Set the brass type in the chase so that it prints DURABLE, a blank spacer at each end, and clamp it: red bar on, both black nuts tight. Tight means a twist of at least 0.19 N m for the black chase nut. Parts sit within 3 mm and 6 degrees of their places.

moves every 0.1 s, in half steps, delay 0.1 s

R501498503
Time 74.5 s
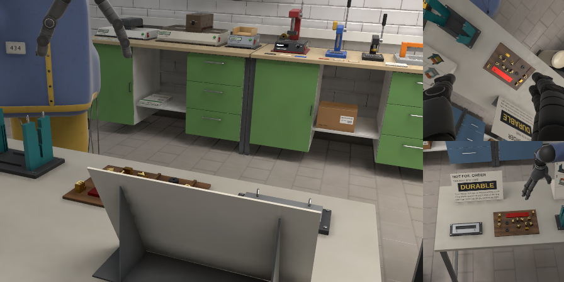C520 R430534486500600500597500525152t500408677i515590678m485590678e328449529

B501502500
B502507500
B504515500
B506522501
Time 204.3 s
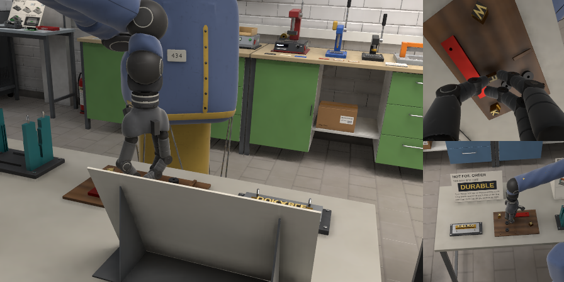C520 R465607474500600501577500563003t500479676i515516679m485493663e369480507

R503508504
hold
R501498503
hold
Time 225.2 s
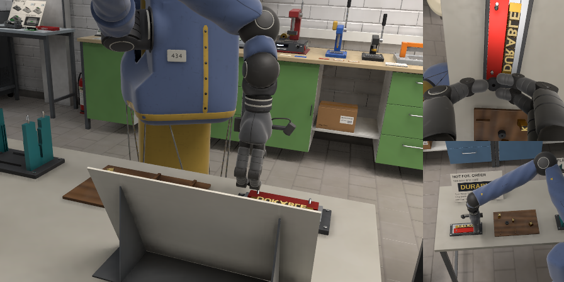C520 R529605470498600495471494404013t500479658i515515660m485515660e437466504

R518502500
R505504498
R500504500
R501502503
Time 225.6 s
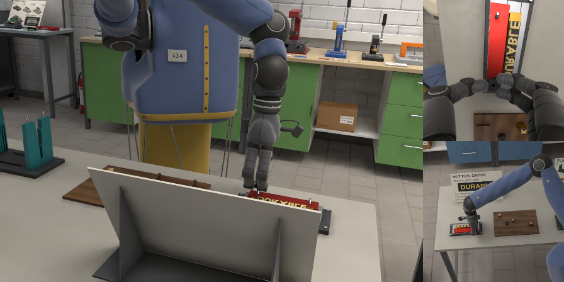C520 R531606469497600493471492405013t500479658i515515660m485515660e440466504

R502502505
R503502504
R501504503
hold
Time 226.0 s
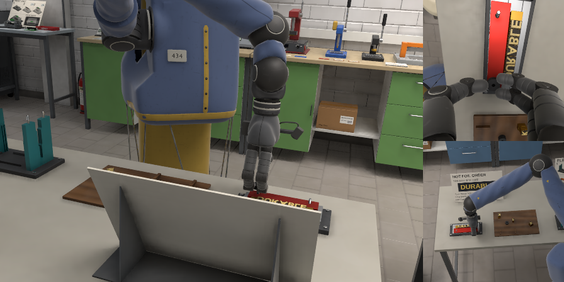C520 R531607469497600493471492405013t500479658i515515660m485515660e440467504

R501498503
hold
hold
R502500501508500497500
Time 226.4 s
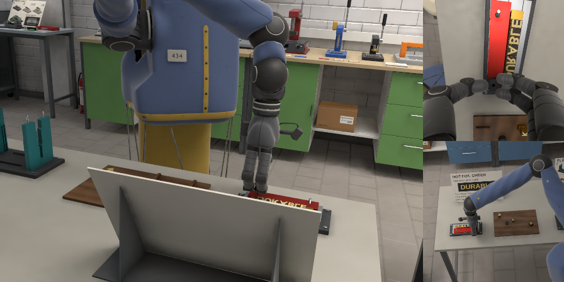C520 R531608469497600493471492405013t500479658i515515660m485515660e440467504

R500504500514502494500
R498508499512516495500
R499506502504534497500
R501504503500562500500
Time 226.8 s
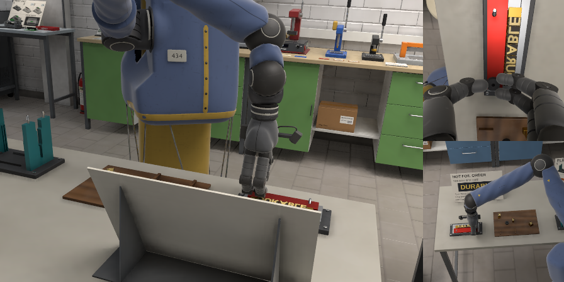C520 R531609469501600500459500409013t500478658i515514659m485514659e436471501

R503504504500586500500
R501504503500598500500
R501502503500602500500e489540481
R501502503502602501500
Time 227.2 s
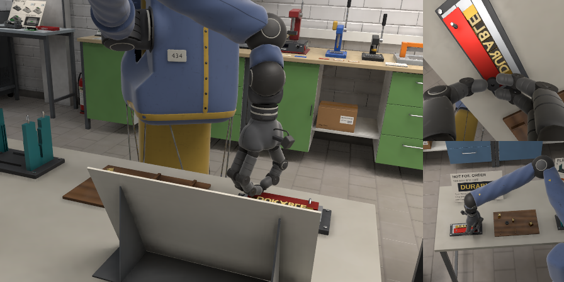C520 R531609469500600499410500456014t500478659i515514659m485514658e432479497

R501502503502602501500
R501500503500602500500
R501500503500602500500e490536484
R502500501500602500500
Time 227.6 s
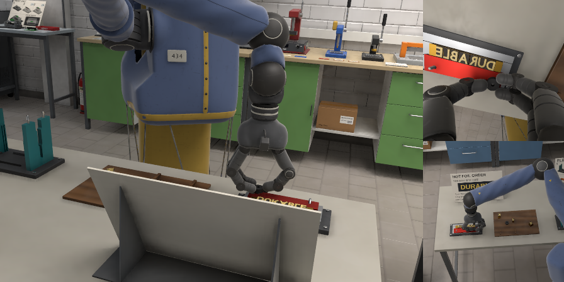C520 R531609470500600500404500530014t500478659i515514659m485514659e430486494

R502500501500602500500
R502500501500600500500
R502500501500598500500e496532489
R500500500500598500500
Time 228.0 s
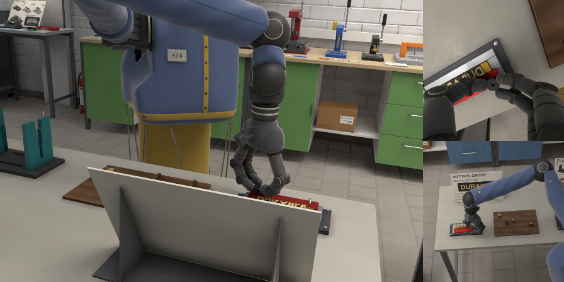C520 R531609470500600500451500587014t500478659i515514659m485514659e428493491

R500500500500598500500t500507496i500494497m500494497
R500500500500598500500
R500500500500598500500e497530492
R500500500500598500500
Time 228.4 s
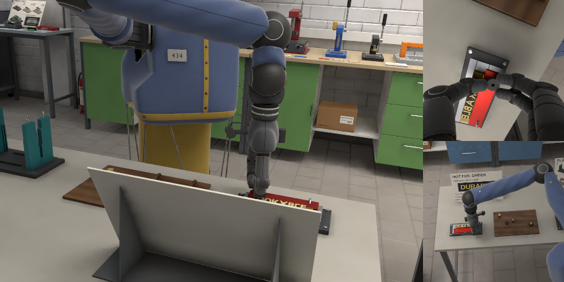C520 R531609470500600501521499598014t500478658i515514659m485515659e426499489

R500500500499600502500
R498500499499598502500
R500500500500598500500e498524495
R498500499500596500500e502496501
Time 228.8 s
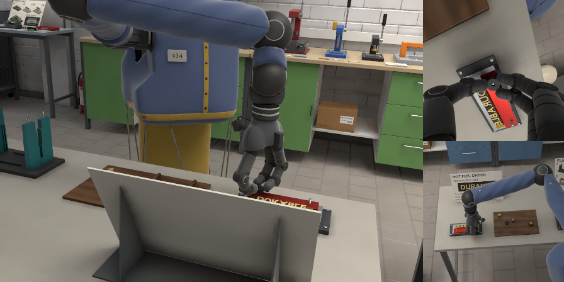C520 R531609470500600501581499558014t500479658i515515659m485515659e426505488

R498500499500590500500e504490502
R498500499499586502500
R498500499500586500500
R498500499500588500500e502498501
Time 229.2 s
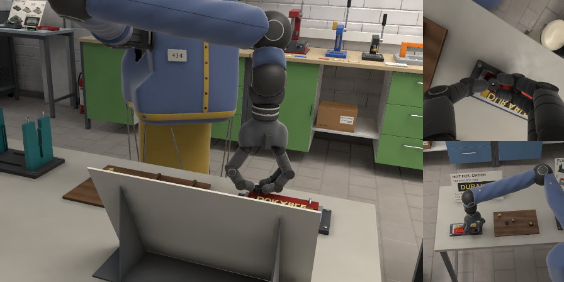C520 R531609470501600501600500496014t500479658i515515660m485515659e425505488

R497500501500590500500e503486504
R497498501499594502500
R498500499500594500500
R497500501500590500500e500518496
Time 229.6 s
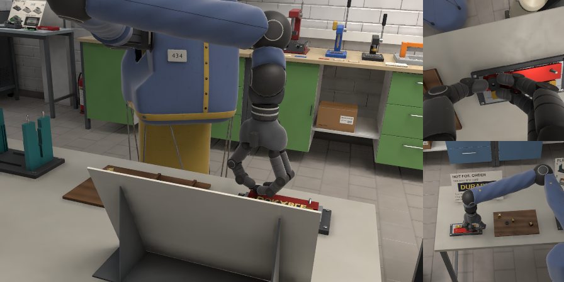C520 R531609469501600500574500433013t500479658i515515659m485514659e425506488

R497498501500578500500e505488503
R497498501500548500500e506478505
hold
hold
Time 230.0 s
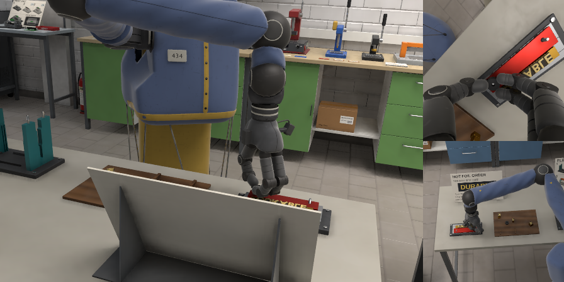C520 R531609469501600500544500410013t500479658i515515660m485514659e425503488

Rt500506498m500494498
R499498502t500503499i500497499m500497499e506496501
R501496503500498500500t500499500i500501500m500501500e507486504
R501498503500496500500t500498500i500502500m500502500e509482504
R501498503500490500500t500497500i500503500m500503500e508480506
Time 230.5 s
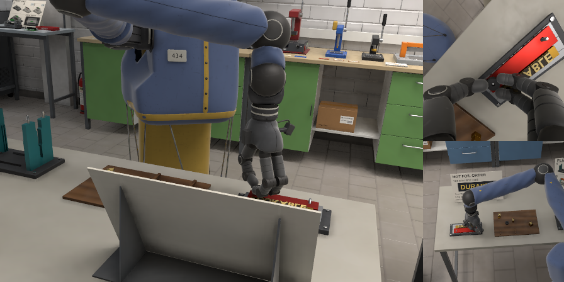C520 R531609470501600500545500411015t500478658i515516660m485515659e426500489

R503498504500456500500t500496500i500504500m500504500e510478507
R503496504499420502500t500495500i500507500m500508500
R503494504499404502500t500498500i500506500
R501498503500402500500e509474509
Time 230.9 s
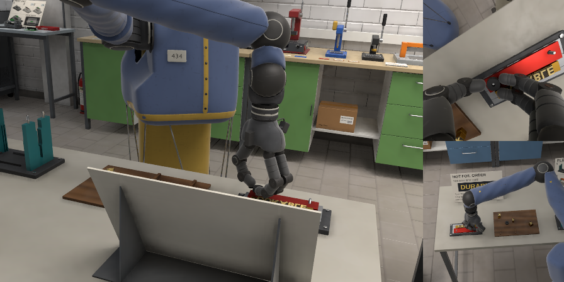C520 R531609470500600500577500436026t500473658i515521660m485521659e428494491

R502498501500402500500t500501500i500502500
R501496503500400500500
R503496504498402499500m500501500e511472510
R501496503498410499500
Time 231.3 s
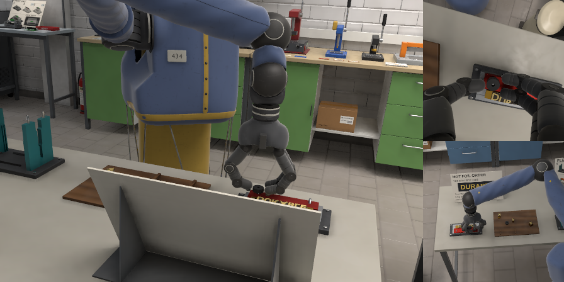C520 R531609470500600501600500505028t500474658i515524660m485524659e430487493

R500496504500414500500
R501498503500412500500
R501498503500408500500
R501498503499404502500
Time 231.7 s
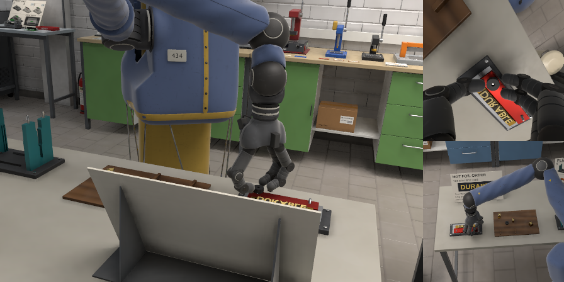C520 R531609470500600501575500567028t500474658i515524660m485525659e432482496

R501496503497402501500
R503496504498402499500
R501496503500400500500e519470516
R501498503500398500500
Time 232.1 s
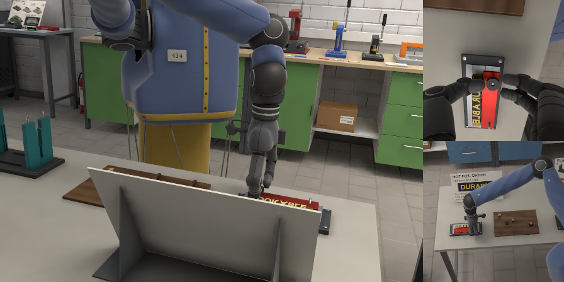C520 R531609470500600500510500599028t500474658i515524660m485525659e435475499

R503498504500398500500e523466520
R501498503500396500500
R502496501498396499500
R501496503498398499500e524468523
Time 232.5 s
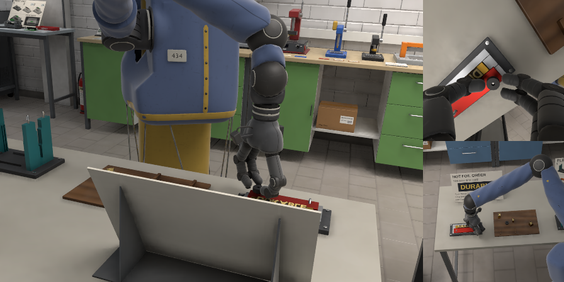C520 R531609470500600500437499578028t500474658i515524660m485525659e440467504

R501496503498398499500
R501496503500398500500
R501498503500398500500e532472525
R502498501498396499500
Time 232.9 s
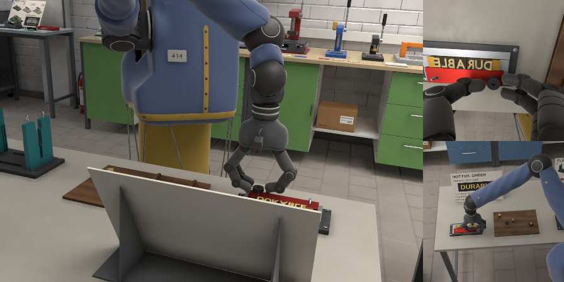C520 R531609470500600500401500512028t500474658i515524660m485525659e446459510

R501496503498396499500
R501496503500396500500
R502498501500394500500e541474529
R502498501498398499500e533482523
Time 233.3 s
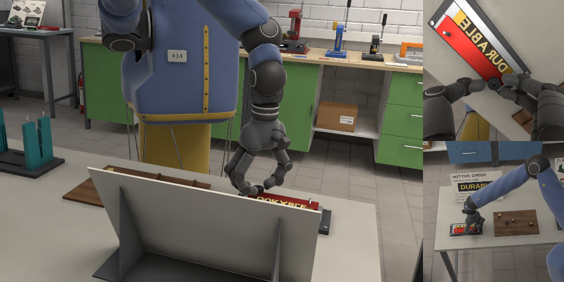C520 R531609470500600500421500438028t500474658i515524660m485525659e454452517

R501496503498402499500e514496507
R501498503500420500500e502506496
R500496500500458500500
R502498501
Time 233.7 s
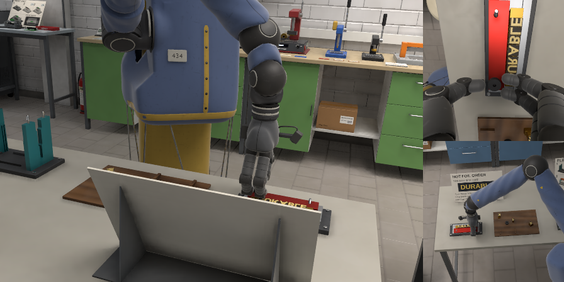C520 R531609470500600500475500403028t500474658i515524660m485525659e455451518

hold
hold
Rt500507500i500493500m500494500e495512488
Rt500501500i500499500m500500501e486516482
